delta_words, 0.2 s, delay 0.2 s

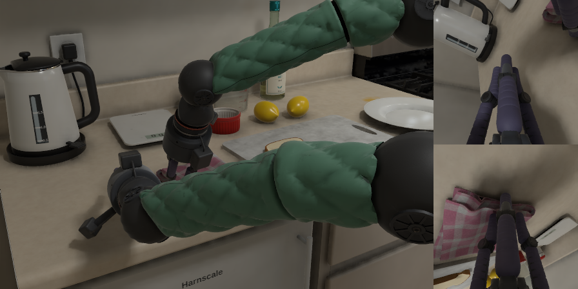R -91 420 813, -25 90 35, -97 -22 -14, 30. L -177 379 756, -33 21 92, 86 48 19, 13. Camera 443, -1 39 92, 100 2 0

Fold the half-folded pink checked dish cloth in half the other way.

R right 8 down 3 tipaway 0 close 23 L right 0
